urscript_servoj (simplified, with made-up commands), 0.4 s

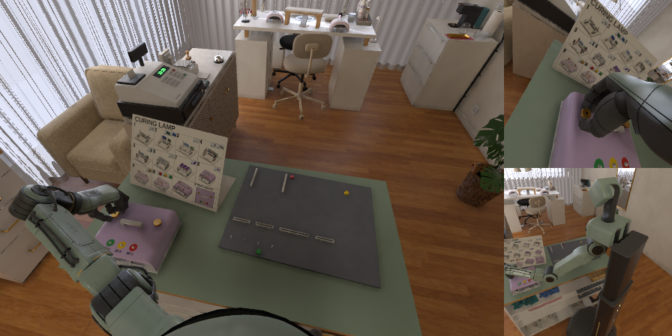R joints -44 43 64 -40 -101 76, 648 375 111, 2 -2 -100, 75 -66 3, 23, tips 19 36 148, 31 77 150, 8 77 150, -14 52 67. Torso joints 664. Base. Camera 109 -13 816, 69 -11 -72, -16 -99 0
servoj([-0.7731, 0.7427, 1.1197, -0.6896, -1.7557, 1.3287])
rq_move(205)
set_thumb([0.019, 0.036, 0.148])
set_index([0.031, 0.077, 0.150])
set_middle([0.008, 0.077, 0.150])
set_ring([-0.014, 0.052, 0.067])
set_torso([0.664])
set_base([0.000, 0.000, 0.0000])

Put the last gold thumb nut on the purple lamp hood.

servoj([-0.7033, 0.5575, 1.4592, -0.4765, -1.5237, 0.7234])
rq_move(206)
set_thumb([0.019, 0.035, 0.148])
set_index([0.030, 0.076, 0.149])
set_middle([0.008, 0.077, 0.149])
set_base([0.000, 0.000, -0.0003])
